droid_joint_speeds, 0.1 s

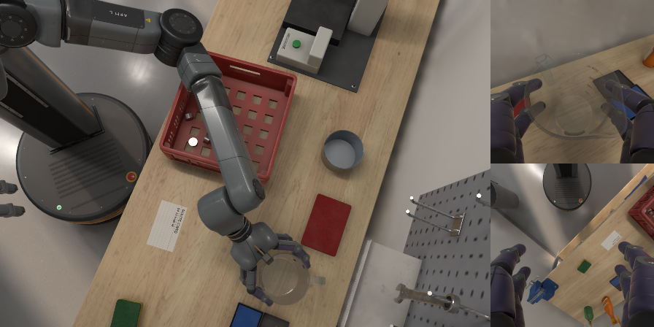R joints 131 26 -88 107 131 -97 -5, 449 50 433, 0 0 -100, 0 100 0, 151, tips 22 -87 176, 22 87 176, -22 87 176, -22 -87 176. L joints 23 60 -16 87 -144 51 -59, 786 541 102, 74 28 -61, 33 -94 -4, 105, tips 22 64 176, 22 -60 176, -22 -58 176, -22 63 176. Torso joints 699. Camera 715 472 1183, -20 9 -97, 41 91 0

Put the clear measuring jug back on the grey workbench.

[0.00, 0.00, 0.00, 0.00, 0.00, 0.00, 0.01, 0.00, 0.000, 0.000, 0.000, 0.000, 0.000, 0.000, 0.000, 0.000, 0.000, 0.000, 0.000, 0.000, -0.01, 0.00, 0.00, 0.00, 0.00, -0.01, 0.01, 0.40, 0.000, 0.053, 0.002, 0.000, -0.104, 0.025, 0.000, -0.092, 0.020, 0.000, 0.104, 0.025, -0.001]
